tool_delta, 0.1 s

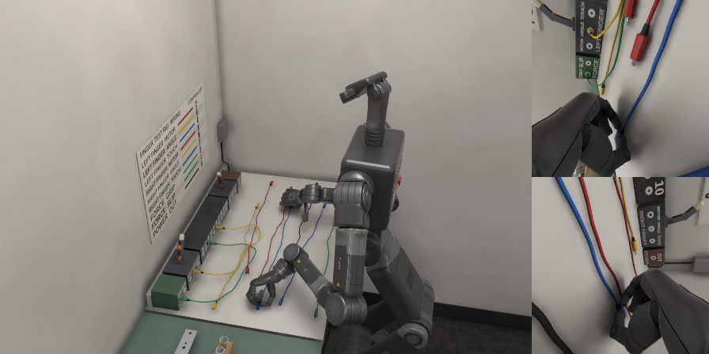R 99 1295 1843, 13 76 63, -97 -2 23, 1, tips 17 35 106, 18 59 108, 6 43 74, -10 40 66, -21 39 59. L -42 1295 1236, -16 76 -62, 97 2 -23, 1, tips 17 -35 106, 19 -59 108, 7 -43 75, -10 -40 66, -22 -39 59. Base. Camera 1296, -1 53 85, 100 1 0

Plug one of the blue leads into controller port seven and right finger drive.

R502498502501500500499t502509494i503489493m500500498r500500498l500500498 L501502502500500500499t502488491i503513491m500500497r500500498l501500498 B500500500
